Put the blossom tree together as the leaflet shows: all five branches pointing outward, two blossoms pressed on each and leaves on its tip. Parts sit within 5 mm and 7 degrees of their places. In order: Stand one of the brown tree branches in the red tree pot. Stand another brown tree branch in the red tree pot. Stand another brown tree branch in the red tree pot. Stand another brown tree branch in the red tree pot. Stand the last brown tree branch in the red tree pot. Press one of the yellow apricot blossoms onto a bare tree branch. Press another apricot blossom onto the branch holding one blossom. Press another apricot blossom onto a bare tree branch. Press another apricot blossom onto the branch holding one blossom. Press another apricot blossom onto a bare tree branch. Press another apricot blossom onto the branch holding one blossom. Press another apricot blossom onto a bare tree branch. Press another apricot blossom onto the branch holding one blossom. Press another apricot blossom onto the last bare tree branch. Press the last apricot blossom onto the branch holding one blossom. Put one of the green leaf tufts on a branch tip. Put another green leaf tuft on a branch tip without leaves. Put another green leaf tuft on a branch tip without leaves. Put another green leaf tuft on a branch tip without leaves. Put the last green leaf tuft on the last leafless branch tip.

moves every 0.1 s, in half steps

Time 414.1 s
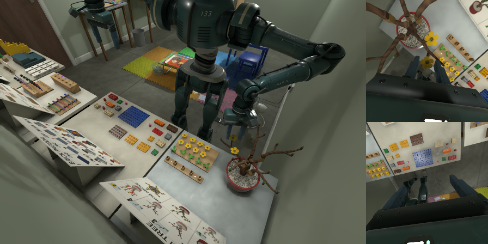C549 R416584436500600500417500556110e417515510 L552639348498598479400500509038e623571384

L481472516502498500500
L465488533504498500500
L450510546506496500500
L446546551508494499500
L452578546512492499500
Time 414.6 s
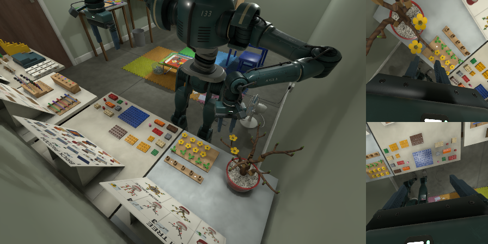C549 R416584436500600500417500556110e417515510 L543640358499598483400500506038e616573379

L461600539516490501500e451530468
L468608531516490501500
L476610524516490501500
L482612520514490501500
L485606515510492501500
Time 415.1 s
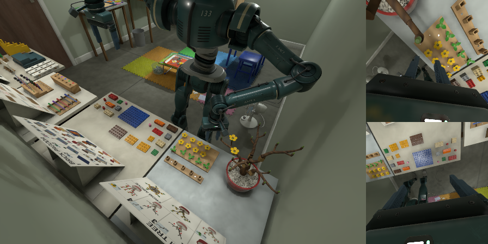C549 R416584436500600500417500556110e417515510 L535668366501600497400501496038e603583373

L489594511506496502500
L495568506e476526496
L498542502
L500516498
hold
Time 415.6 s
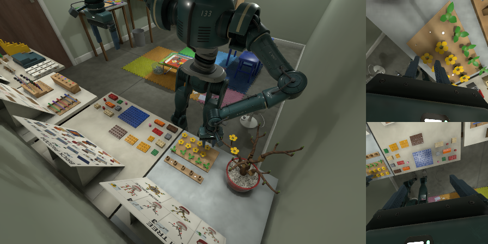C549 R416584436500600500417500556110e417515510 L533684368501600500400501495038e597590372

hold
hold
L498508500
L498522502
L500532504
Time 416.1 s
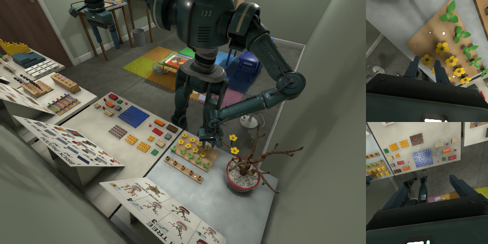C549 R416584436500600500417500556110e417515510 L533687368500600500400500495038e597591372

L500530502
L500522500
hold
hold
hold
L500500500500500500489
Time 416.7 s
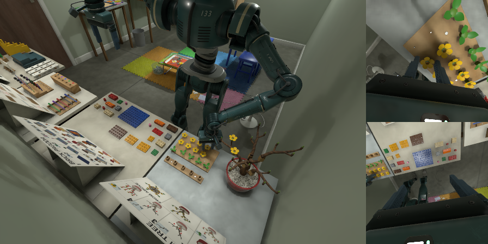C549 R416584436500600500417500556110e417515510 L533691368500600500400500495038e595593372

hold
hold
hold
L500490500
L500476500500500500495
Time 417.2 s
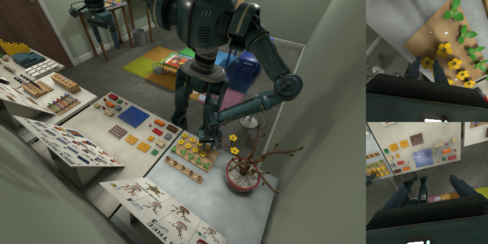C549 R416584436500600500417500556110e417515510 L533689368500600500400500495031e596593372

L502450500
L506422502
L514400501
L526390502502502500500e551442512
L534386497
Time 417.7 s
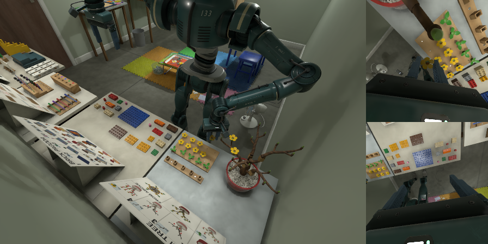C549 R416584436500600500417500556110e417515510 L537666368500600500400500495031e605583374

L539386491502504500500
L547390480502506500500
L552396470500506500500
L559406455500506498500
L563418439502506498500
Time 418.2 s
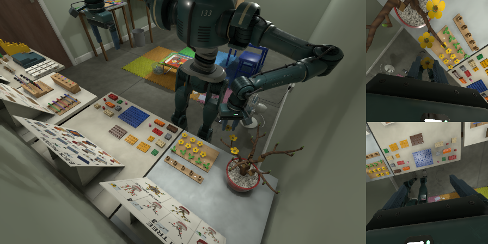C549 R416584436500600500417500556110e417515510 L551638360500600500400500500031e620572382

L564434421502506500500
L563454409500506500500
L562470399500506498500
L562484395500506498500
L559496393498506500500
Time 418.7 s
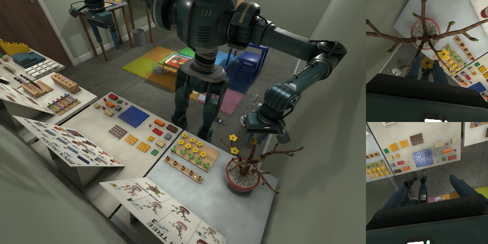C549 R416584436500600500417500556110e417515510 L567629334500600501400500506031e622569384

L555504393
L550508402498504498500e467498469
L541512416
L531512439
L517516468
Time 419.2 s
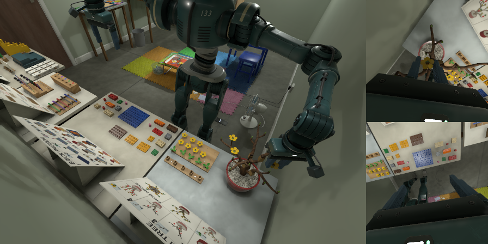C549 R416584436500600500417500556110e417515510 L577631313500600501400500508031e614570377

L505514488
hold
hold
L500502500
hold
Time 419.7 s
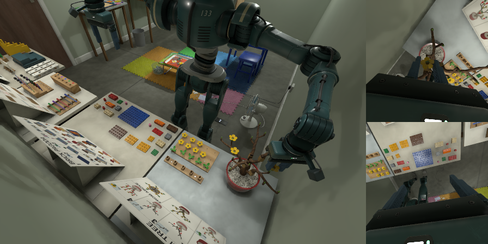C549 R416584436500600500417500556110e417515510 L578632312500600500400500508031e613570377

L502506502
L502516504
L502522506
L502520504
L500516500
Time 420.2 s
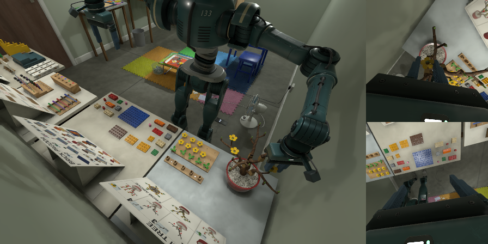C549 R416584436500600500417500556110e417515510 L578637313500600500400500508031e614571377

L500514500
L500514500
L500514500
L500510500
hold
hold
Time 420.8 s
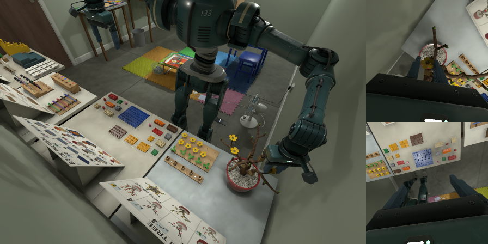C549 R416584436500600500417500556110e417515510 L578639313500600500400500508031e613572377

L500502498
hold
hold
hold
L500500500500500500500
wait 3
L500500500500500500515
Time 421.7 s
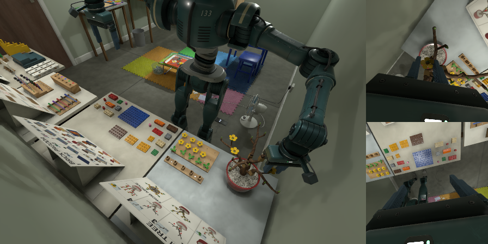C549 R416584436500600500417500556110e417515510 L578639313500600501400500508031e613572377

L500500500500500500507
hold
hold
hold
L500492500
L500480500
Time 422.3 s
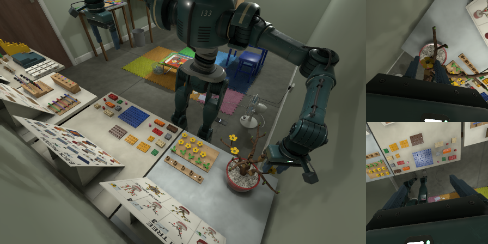C549 R416584436500600500417500556110e417515510 L578638313500600501400500508038e613572377

L492468505
L481464512
L456472524
L425482540500498500500
L402494552500496500500
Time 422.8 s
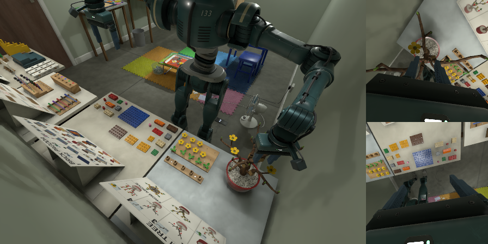C549 R416584436500600500417500556110e417515510 L566631319500600500400500507038e614570377

L394506557500496500500
L395520561500494500500
L397530563500492500500e466506479
L403542564502492500500e464508479
L407548566502492502500
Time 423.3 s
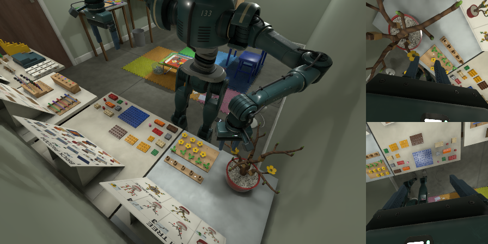C549 R416584436500600500417500556110e417515510 L540638336501600500400501501038e605572372

L413560565500492502500
L421568565500492500500
L431578566500492500500
L441588567500492500500
L455596564500494502500e457540493
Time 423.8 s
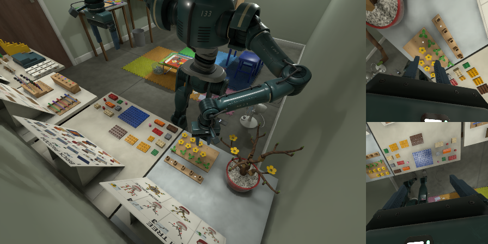C549 R416584436500600500417500556110e417515510 L521659354501600500400501494038e593582368

L467602559500496502500
L480602548500496502500
L489596535
L497574518
L501548508
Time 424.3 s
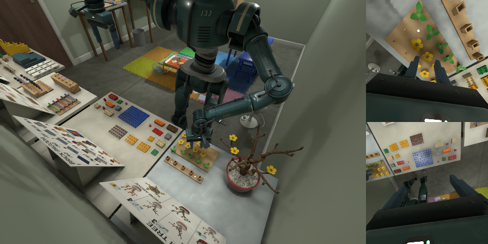C549 R416584436500600500417500556110e417515510 L517682364500600500400500491038e585593369

L500524502
L500510500
L500502500
hold
hold
L500508500
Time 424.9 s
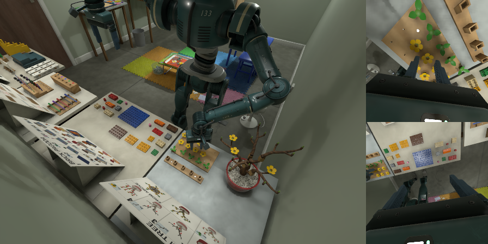C549 R416584436500600500417500556110e417515510 L517684364500600500400500491038e584595370

L500522500500500498500
L500532502
L498530500
L498520500
hold
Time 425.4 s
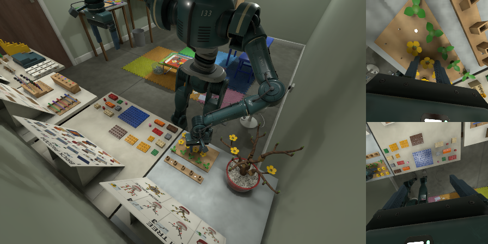C549 R416584436500600500417500556110e417515510 L517691364501600500400501491038e582598370

hold
L500500500500500500489
hold
hold
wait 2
L500488500500500500495
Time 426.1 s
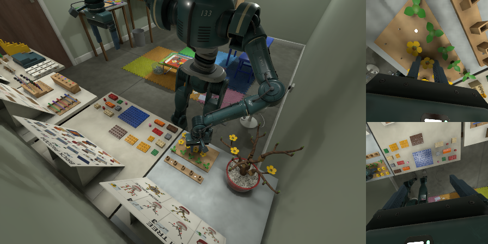C549 R416584436500600500417500556110e417515510 L517691364501600500400501491031e582598370

L500472500
L502442496
L507414487
L514392473500502500500e533444489
L523388460500504500500e540440493
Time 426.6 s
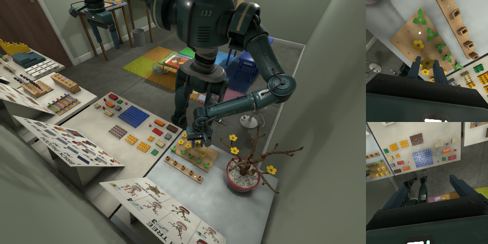C549 R416584436500600500417500556110e417515510 L519673361500600500400500492031e588590369

L530390449500504500500e542444499
L535394441502506500500e540448503
L539396437502506500500
L543402434500506498500
L551408432500508498500
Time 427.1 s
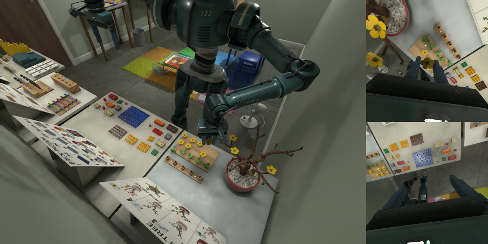C549 R416584436500600500417500556110e417515510 L528645346500600500400500497031e598577369

L556412427500508500500
L562420425500508500500
L568426424500506500500
L576438422500506498500
L582452417500506498500
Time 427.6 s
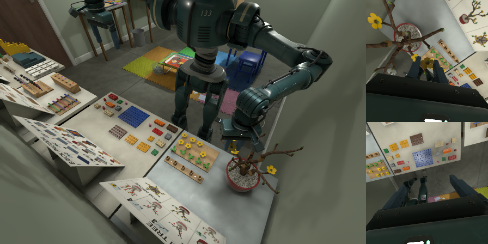C549 R416584436500600500417500556110e417515510 L545624325500600501400500504031e604570371

L585474415498506500500e502486500
L589496414498506500500e496490496
L582520421
L567542432500502498500
L544546452
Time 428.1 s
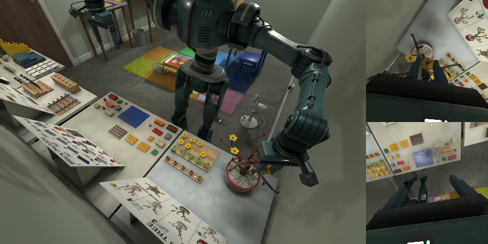C549 R416584436500600500417500556110e417515510 L566625304499600501400499508031e601570370

L522540476
L505524492
L500512500
hold
hold
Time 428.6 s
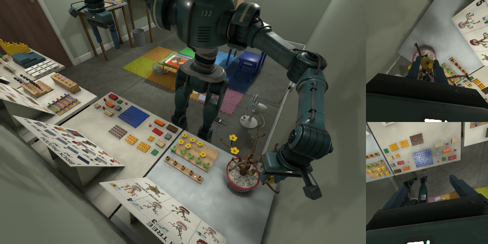C549 R416584436500600500417500556110e417515510 L569630301500600500400500508031e599572369

hold
L500506500
L502516504
L502520504
L502518502
L500514500
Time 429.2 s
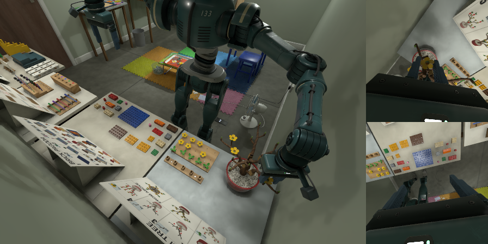C549 R416584436500600500417500556110e417515510 L569634302500600500400500508031e599573369

L500512500
L500514500
L500514500
L500510500
hold
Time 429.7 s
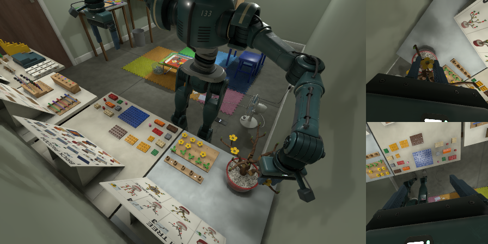C549 R416584436500600500417500556110e417515510 L569637302500600500400500508031e599574369

hold
L500504500500500500514
L500504500500500500507
hold
hold
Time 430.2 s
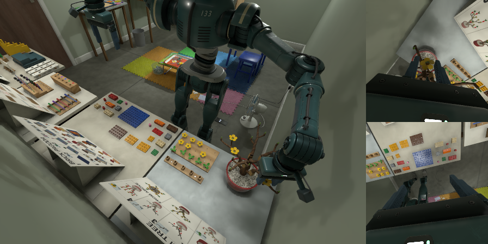C549 R416584436500600500417500556110e417515510 L569637302500600501400500508038e599574369

L500496500
L500482500
L498468502
L493458511
L486456527
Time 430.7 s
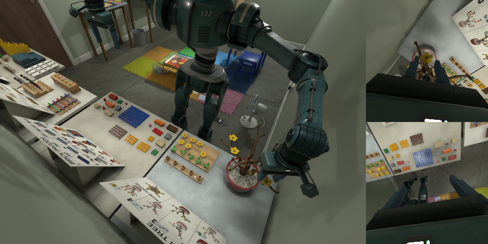C549 R416584436500600500417500556110e417515510 L568630303500600500400500508038e600572370

L470456555
L457462582500498500500
L448474599500496500500
L444488603500494500500
L440502605502494500500e528494518
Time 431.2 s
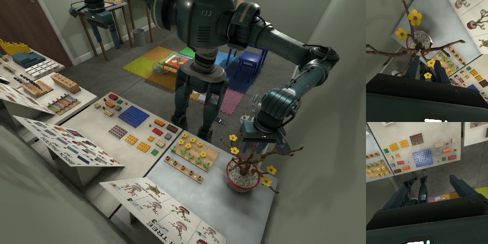C549 R416584436500600500417500556110e417515510 L556623326500600499400500505038e611570375

L440514603502492500500
L442530599502492500500
L442544595502492502500
L441560587502492502500
L442572579502492500500
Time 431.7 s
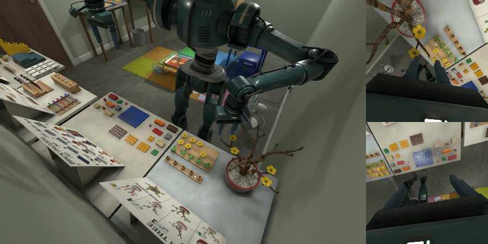C549 R416584436500600500417500556110e417515510 L541634351501600500400501498038e612572376

L445586565500494500500
L448596550500494502500e460530479
L456604532
L463610513500496500500
L470614498500496500500
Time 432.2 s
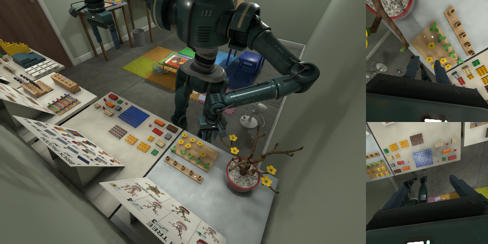C549 R416584436500600500417500556110e417515510 L529661361501600500400501493038e601581371

L475612488
L485602483
L493584483e470532498
L497556486
L500532494
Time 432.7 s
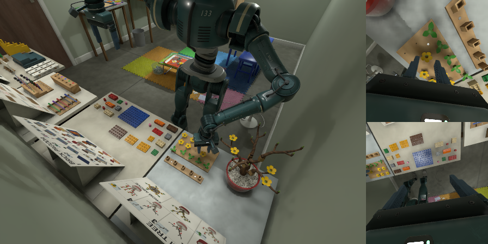C549 R416584436500600500417500556110e417515510 L526683358500600500400500492038e591592370

L502514498
L502504500
hold
hold
L500502500
L500516500
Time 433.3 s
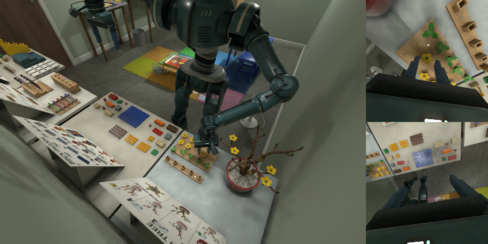C549 R416584436500600500417500556110e417515510 L526685358500600500400500492038e591593371

L498528500500498500500
L498532500
L498526500
L500514500
hold
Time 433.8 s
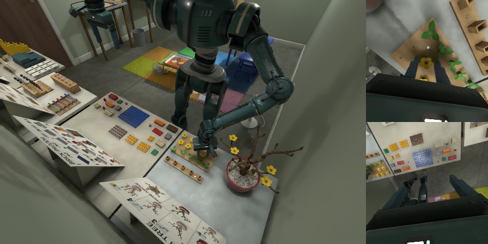C549 R416584436500600500417500556110e417515510 L526691358500600500400500492038e589596371

L500500500
hold
L500500500500500500489
hold
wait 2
L500496500
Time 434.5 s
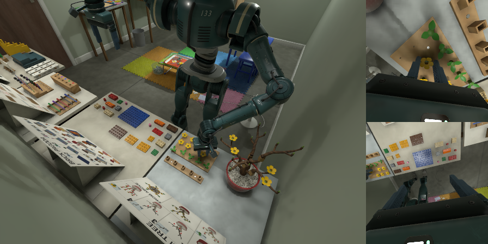C549 R416584436500600500417500556110e417515510 L526691358500600500400500492031e589596371

L500480500
L502458500
L504428502500498500500
L510404505502494500500
L519388507502488500500e544446500
